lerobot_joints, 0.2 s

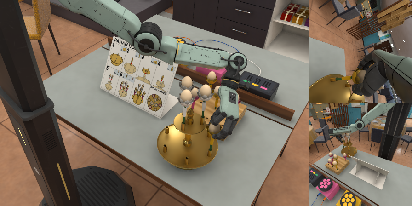R joints 50 48 34 -48 -97 68, 351 -562 227, -44 22 -87, -58 -81 9, 53, tips 20 18 148, 31 88 150, 8 92 150, -13 52 68. Torso joints 837. Base. Camera -371 -978 1060, 52 54 -66, 72 -69 0
{"j1.pos": 49.5, "j2.pos": 48.3, "j3.pos": 33.8, "j4.pos": -47.6, "j5.pos": -97.5, "j6.pos": 67.6, "grip.pos": 46, "thumb_x.pos": 19.7, "thumb_y.pos": 18.0, "thumb_z.pos": 148.4, "index_x.pos": 30.8, "index_y.pos": 87.9, "index_z.pos": 149.7, "middle_x.pos": 8.2, "middle_y.pos": 91.9, "middle_z.pos": 149.5, "ring_x.pos": -13.3, "ring_y.pos": 51.8, "ring_z.pos": 67.6, "t1.pos": 837.1, "forward.pos": 0.0, "left.pos": 0.0, "turn_left.pos": 0.0}

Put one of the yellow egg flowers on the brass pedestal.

{"j1.pos": 49.5, "j2.pos": 48.3, "j3.pos": 33.8, "j4.pos": -47.6, "j5.pos": -97.4, "j6.pos": 67.6, "grip.pos": 58, "thumb_x.pos": 19.7, "thumb_y.pos": 10.0, "thumb_z.pos": 148.4, "index_x.pos": 30.8, "index_y.pos": 98.9, "index_z.pos": 149.7, "middle_x.pos": 8.2, "middle_y.pos": 100.9, "middle_z.pos": 149.5, "ring_x.pos": -13.3, "ring_y.pos": 49.8, "ring_z.pos": 72.6, "t1.pos": 837.1, "forward.pos": 0.0, "left.pos": 0.0, "turn_left.pos": 0.0}
